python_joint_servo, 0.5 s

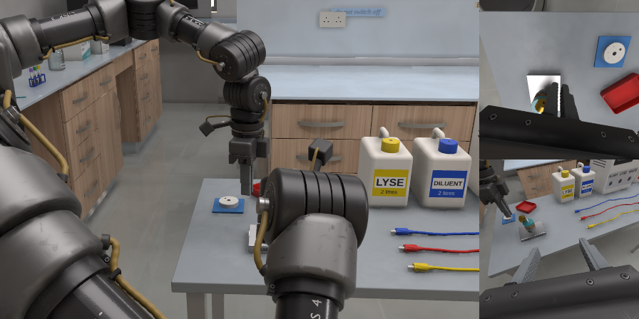R joints 32 49 -16 136 -67 -28 -93, 517 -215 194, 68 55 -48, 68 -73 13, 70. L joints 105 8 -118 83 -66 18 119, 577 108 109, 0 -1 -100, 71 70 -1, 6. Torso joints 753. Camera 88 -722 537, 46 81 -35, 87 -49 0
right.servo_j([0.556, 0.859, -0.285, 2.368, -1.166, -0.493, -1.624])
right.gripper.move(0.070)
left.servo_j([1.830, 0.148, -2.059, 1.443, -1.150, 0.311, 2.076])
left.gripper.move(0.006)
torso.move(0.753)

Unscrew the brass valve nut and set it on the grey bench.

right.servo_j([0.548, 0.864, -0.278, 2.370, -1.160, -0.488, -1.629])
left.servo_j([1.832, 0.141, -2.058, 1.444, -1.155, 0.308, 2.081])
left.gripper.move(0.055)
